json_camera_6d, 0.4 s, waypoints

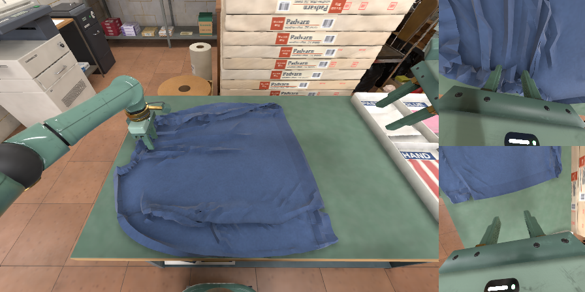R 381 -72 401, -25 39 89, -1 -91 41, 50. L -244 -18 652, 3 64 77, -1 77 -64, 42. Base. Head 0 50. Camera 1343, 0 -64 -77
{"right": {"position": [0.381, -0.072, 0.401], "rotation": [-0.969, -0.092, -0.229, -0.009, -0.914, 0.405], "gripper": 0.050}, "left": {"position": [-0.244, -0.018, 0.652], "rotation": [0.999, -0.017, -0.029, -0.006, 0.767, -0.642], "gripper": 0.042}, "base": [0.000, 0.000, 0.000], "head": [-0.001, 0.873]}

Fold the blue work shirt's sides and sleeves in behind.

{"right": {"position": [0.381, -0.073, 0.402], "rotation": [-0.969, -0.092, -0.227, -0.008, -0.915, 0.404], "gripper": 0.050}, "left": {"position": [-0.244, -0.009, 0.663], "rotation": [0.999, -0.021, -0.034, -0.006, 0.766, -0.642], "gripper": 0.042}, "base": [0.000, -0.001, 0.000], "head": [-0.001, 0.873]}
